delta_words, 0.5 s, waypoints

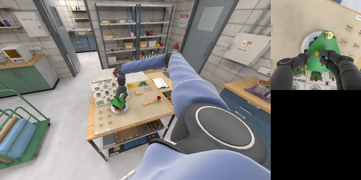R -152 742 701, -7 100 -5, -86 -9 -51, 26, tips 0 -25 177, 15 23 178, -15 23 178. Base. Camera 1747, 0 65 76, 100 0 0

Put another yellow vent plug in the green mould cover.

R right 36 up 34 away 8 tipaway 0 open 1t500500500i500501500m500500500 B500500500
